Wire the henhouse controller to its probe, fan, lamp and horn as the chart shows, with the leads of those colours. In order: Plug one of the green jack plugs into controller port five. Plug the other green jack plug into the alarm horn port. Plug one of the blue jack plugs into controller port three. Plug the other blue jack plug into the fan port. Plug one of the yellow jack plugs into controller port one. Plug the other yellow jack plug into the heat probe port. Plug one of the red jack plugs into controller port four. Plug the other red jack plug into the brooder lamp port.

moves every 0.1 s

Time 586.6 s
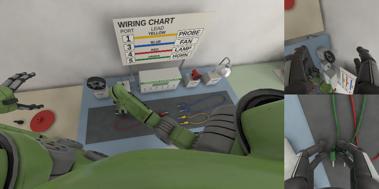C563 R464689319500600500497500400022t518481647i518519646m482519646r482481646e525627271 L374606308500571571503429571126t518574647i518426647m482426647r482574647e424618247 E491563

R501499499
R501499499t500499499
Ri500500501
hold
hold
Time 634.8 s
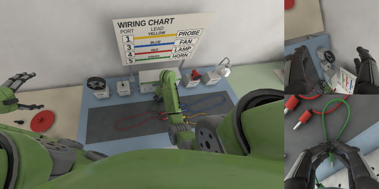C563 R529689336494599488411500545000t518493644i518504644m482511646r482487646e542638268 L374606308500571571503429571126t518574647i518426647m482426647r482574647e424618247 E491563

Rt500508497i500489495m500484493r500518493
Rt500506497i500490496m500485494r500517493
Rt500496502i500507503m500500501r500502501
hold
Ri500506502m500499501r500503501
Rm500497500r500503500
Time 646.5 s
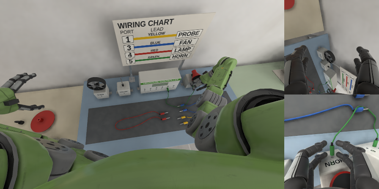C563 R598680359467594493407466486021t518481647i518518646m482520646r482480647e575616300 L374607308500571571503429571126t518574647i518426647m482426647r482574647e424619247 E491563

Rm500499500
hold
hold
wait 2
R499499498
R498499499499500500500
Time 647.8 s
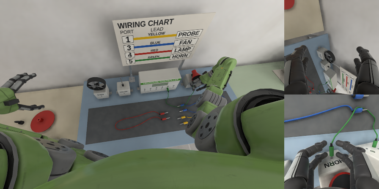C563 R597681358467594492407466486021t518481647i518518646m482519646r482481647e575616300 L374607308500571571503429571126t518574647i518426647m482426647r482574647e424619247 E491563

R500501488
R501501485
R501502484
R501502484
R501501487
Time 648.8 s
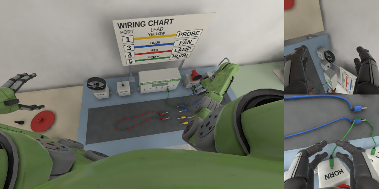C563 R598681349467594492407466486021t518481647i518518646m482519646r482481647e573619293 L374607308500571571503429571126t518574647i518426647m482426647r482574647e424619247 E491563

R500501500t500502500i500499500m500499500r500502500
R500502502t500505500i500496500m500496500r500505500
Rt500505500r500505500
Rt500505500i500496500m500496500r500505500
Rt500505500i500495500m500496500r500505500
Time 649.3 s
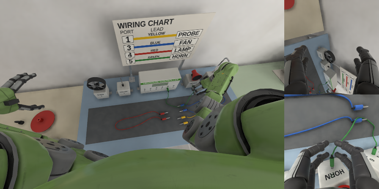C563 R598682350466594492407466486013t519486647i518515646m482516646r482485647e573619293 L374607308500571571503429571126t518574647i518426647m482426647r482574647e424619247 E491563

Rt500505500m500496500r500505500
Rt500505500i500495500m500496500r500505500
Rt500505500i500495500m500496500r500506500
Rt500505500i500495500m500496500r500506500
Rt500505500i500495500m500495500r500501500
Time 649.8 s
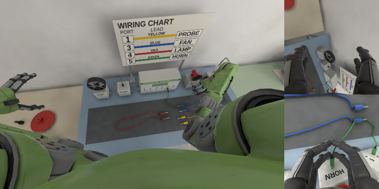C563 R598682350467594492407466486000t519494647i518508647m482511647r482491648e573619293 L374607308500571571503429571126t518574647i518426647m482426647r482574647e424619247 E491563

Rt500506500i500495500m500494500r500500499
Ri500494500m500493500
Ri500493499m500493499
Ri500492498m500492498
Rt500508496i500490495m500491496r500509497
Rt500517491i500478488m500479489r500521490
Rt500526484i500466477m500467479r500534480
Rt500530480i500459470m500460471r500540473
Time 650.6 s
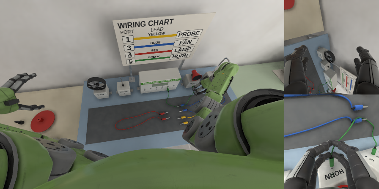C563 R598682350466594492407466486000t519497648i518507648m482507647r482491647e573619294 L374607308500571571503429571126t518574647i518426647m482426647r482574647e424619247 E491563

Rt500530480i500459470r500539473
hold
hold
hold
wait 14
R500499501
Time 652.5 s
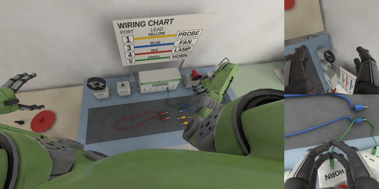C563 R598682350466594492407466486000t519498647i518507648m482507647r482491647e573619294 L374607308500571571503429571126t518574647i518426647m482426647r482574647e424619247 E491563

R500499502
R499499504
R499499505
R499499506
R500499507
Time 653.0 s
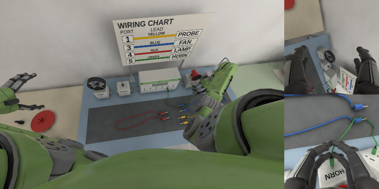C563 R598682352466594492407466486000t519498647i518507648m482507647r482491647e573619296 L374607309500571571503429571126t518574647i518426647m482426647r482574647e424619248 E491563

R500499507
R499499508
R499499510
R499499511
R499499509
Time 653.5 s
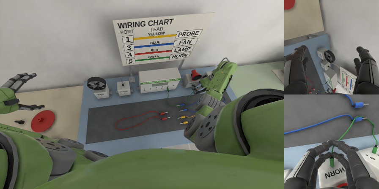C563 R598682353466594492407466486000t519498647i518507648m482507647r482492646e574618297 L374607309500571571503429571126t518574647i518426647m482426647r482574647e424619248 E491563

R499499508
R499499508
hold
hold
R500499506
hold
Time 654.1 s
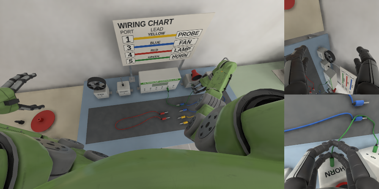C563 R598682354466594492407466486000t519498647i518507648m482507647r482492646e574618298 L374607309500571571503429571126t518574647i518426647m482426647r482574647e424619248 E491563

hold
hold
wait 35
R499498504
R499498501
R499499499
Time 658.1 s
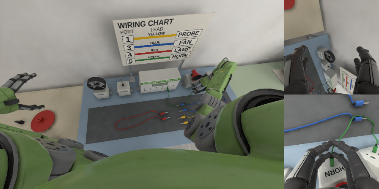C563 R598682354467594492407466486000t519498647i518507648m482507647r482492646e574618297 L374607308500571571503429571126t518574647i518426647m482426647r482574647e424619248 E491563

R500499498
R500499497
R500499497
hold
hold
hold
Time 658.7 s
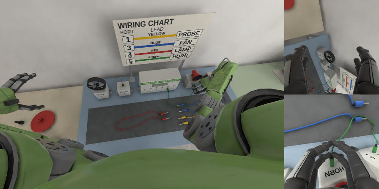C563 R598682352467594492407466486000t519498647i518507648m482507647r482492646e573619295 L374607308500571571503429571126t518574647i518426647m482426647r482574647e424619246 E491563

hold
hold
hold
hold
R500500497
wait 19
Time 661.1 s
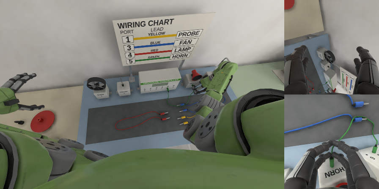C563 R598682352467594492407466486000t519498647i518507648m482507647r482492646e573619295 L374607308500571571503429571126t518574647i518426647m482426647r482574647e424619246 E491563

hold
hold
hold
hold
hold
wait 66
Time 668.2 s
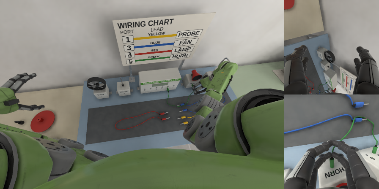C563 R598682352467594492407466486000t519498647i518507648m482506647r482493646e573619295 L374607308500571571503429571126t518574647i518426647m482426647r482574647e424619247 E491563

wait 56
Rr500536475
hold
hold
hold
hold
hold
hold
hold
hold
hold
hold
hold
hold
hold
hold
hold
hold
hold
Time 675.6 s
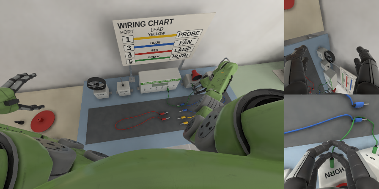C563 R598682352467594492407466486000t519498647i518507648m482506647r482493646e573619295 L374607308500571571503429571126t518574647i518426647m482426647r482574647e424619247 E491563

hold
hold
Rm500464473
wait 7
R499498501t500527482i500461472m500466475r500532478
R500498502t500513490i500477485m500481487r500518489
Rt500492498i500501496m500505498r500496499
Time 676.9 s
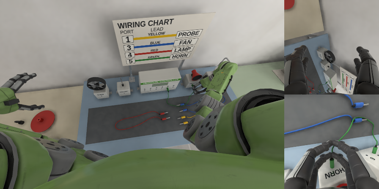C563 R598682352467594492407466486000t519498647i518507648m482504646r482495645e573619295 L374607308500571571503429571126t518574647i518426647m482426647r482574647e424619247 E491563

Rt500482499i500514499m500516500r500484501
R502492501t500483501m500518501r500482502
R504486498501500499500t500488501i500513502m500516501r500483502
R505482495501500496500m500507501r500493501
R504480493502499493500m500501500r500499500
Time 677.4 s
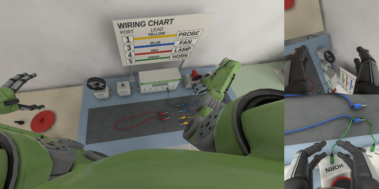C563 R600678352469595493406468486025t519479646i518520647m482524647r482476647e573618294 L374607308500571571503430571126t518574647i518426647m482426647r482574647e424619246 E491563

R499478491503496490500m500498500r500502500
R493479490503493490500m500498500
R493487493502494494500
R496495497500497498500r500501500
hold
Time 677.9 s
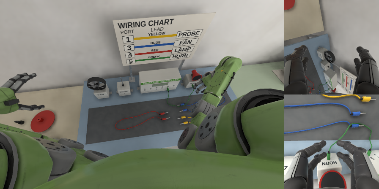C563 R599670349482598496404481478026t519479646i518521647m482522647r482478646e567618289 L374607308500571571503429571126t518574647i518426647m482426647r482574647e424619247 E491563

hold
hold
hold
R498498497501496500500
R496498495501493500500
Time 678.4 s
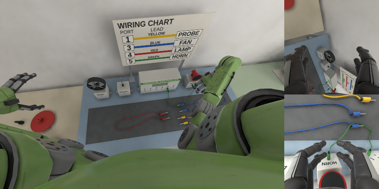C563 R598670349481598495405481476026t519479646i518521647m482522647r482479646e567618288 L374607308500571571503429571126t518574647i518426647m482426647r482574647e424619247 E491563

R495498494501490500500
R495498495501489500500
R496498496501488500500
R497499496501488500500
R497500495501487500500
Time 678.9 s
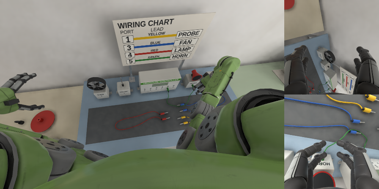C563 R596669346483598493412482457026t519479646i518521647m482522647r482479646e565617287 L374607308500571571503429571126t518574647i518426647m482426647r482574647e424619247 E491563

R496499495502485500500
R495500495502485500500
R495500495502484499500
R496500495501484499500
R496499496502483500500
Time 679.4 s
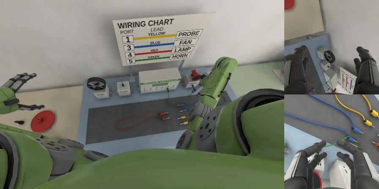C563 R594670344486599492427484434026t519479646i518521647m482522647r482479646e562616284 L374607308500571571503429571126t518574647i518426647m482426647r482574647e424619247 E491563

R495500497502483500500
R496500497502482500500
R496500496502481500500
R496500496502481500500
R496500496502481500500
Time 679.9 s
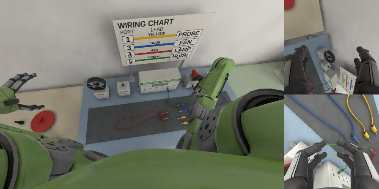C563 R592670343488599491449486415026t519479646i518521647m482522647r482479646e560616282 L374607308500571571503429571126t518574647i518426647m482426647r482574647e424619247 E491563

R496500496502481500500
R496501497502481499500
R496501497502481499500
R496501497502480500500
R496501497502480500500
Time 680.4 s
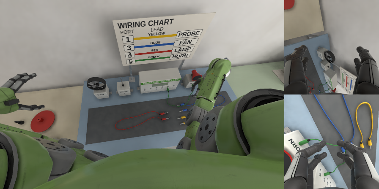C563 R590670342492599491485490402026t519479646i518521647m482522647r482479646e558615280 L374607308500571571503429571126t518574647i518426647m482426647r482574647e424619247 E491563

R496502497502481500500
R497502497502481500500
R497502497502481500500
R497502497502480500500
R496502497502481500500
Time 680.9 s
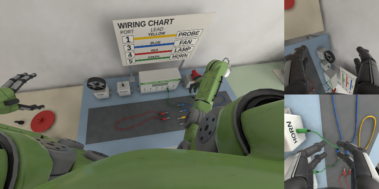C563 R588672340495600492520494402026t519479646i518521647m482522647r482479646e555615277 L374607308500571571503429571126t518574647i518426647m482426647r482574647e424619247 E491563

R497502498502481500500
R497503498502482500500
R497502498502482499500
R497503497502482500500
R497503497502483500500
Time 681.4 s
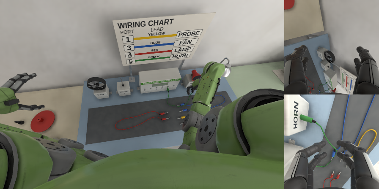C563 R586673340498600495552496414026t519479646i518521647m482522647r482479646e553615274 L374607308500571571503429571126t518574647i518426647m482426647r482574647e424619247 E491563

R498503497502484500500
R498503498502484500500
R499504498502485500500
R499504498501485500500
R499503498501486500500
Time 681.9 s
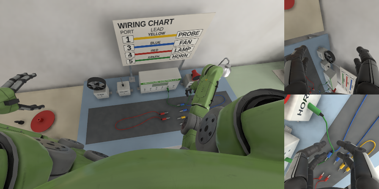C563 R585675339499600497574499432026t519479646i518521647m482522647r482479646e552616272 L374607308500571571503429571126t518574647i518426647m482426647r482574647e424619247 E491563

R498503499502487500500
R498504498502488500500
R499505498501489499500
R500505499501491500500
R500506499501493500500
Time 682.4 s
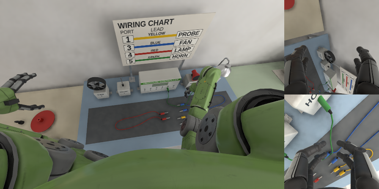C563 R585678339500600499586500449026t519479646i518521647m482522647r482479646e551617270 L374607308500571571503429571126t518574647i518426647m482426647r482574647e424619247 E491563

R500505499501496500500
R500502499
hold
hold
R500506499e500498500
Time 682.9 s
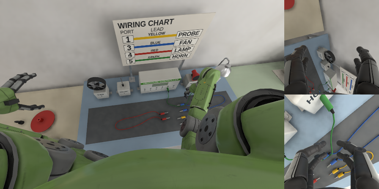C563 R585679339500600500588500452026t519479646i518521647m482522647r482479646e551617270 L374607308500571571503429571126t518574647i518426647m482426647r482574647e424619247 E491563

R500512499
R501515500
R501515500
R500513499
R500512498
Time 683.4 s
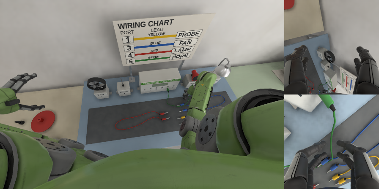C563 R585687339500600500588500452026t519479646i518521647m482522647r482479646e551619270 L374607308500571571503429571126t518574647i518426647m482426647r482574647e424619247 E491563

R500508499
R501504499
hold
hold
R500500499
Rt500504500i500495500m500495500r500505500
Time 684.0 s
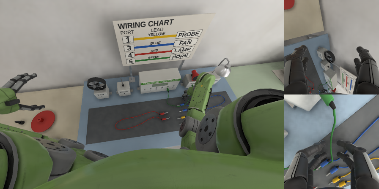C563 R585689339500600500588500452026t519479646i518521647m482522647r482479646e551620270 L374607308500571571503429571126t518574647i518426647m482426647r482574647e424619247 E491563

hold
Rt500504500i500495500m500495500
Rt500504500i500495500m500495500r500505500
Rt500504500i500495500m500495500r500505500
Rt500504500i500495500m500495500r500505500
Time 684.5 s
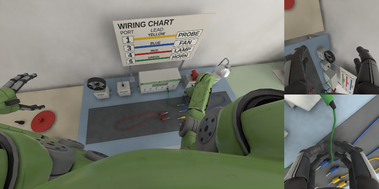C563 R585689339500600500588500452012t519486646i518513647m482514647r482486647e551620270 L374607308500571571503429571126t518574647i518426647m482426647r482574647e424619247 E491563

Rt500504500i500495500m500495500r500505500
Rt500504500m500496500
Rt500506498i500491496m500491496r500509497
Rt500501500i500499500m500499500r500501500
Rt500504498i500493497m500493497r500507497
Rt500508497i500488495m500488495r500512495
Rt500500501i500503501m500502501r500498501
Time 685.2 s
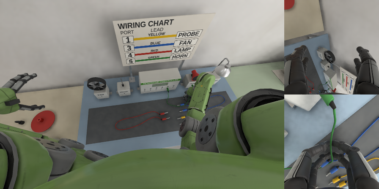C563 R585689339500600500588500452000t519492645i518505645m482506645r482494645e551620270 L374607308500571571503429571126t518574647i518426647m482426647r482574647e424619247 E491563

hold
Rt500498501
hold
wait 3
R501500500
hold
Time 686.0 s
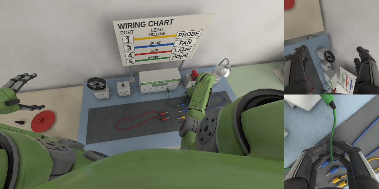C563 R585689339500600500588500452003t519490646i518509646m482509646r482491646e551620270 L374607308500571571503429571126t518574647i518426647m482426647r482574647e424619247 E491563

hold
hold
R500495499
R500490498
R499486499
R499485499
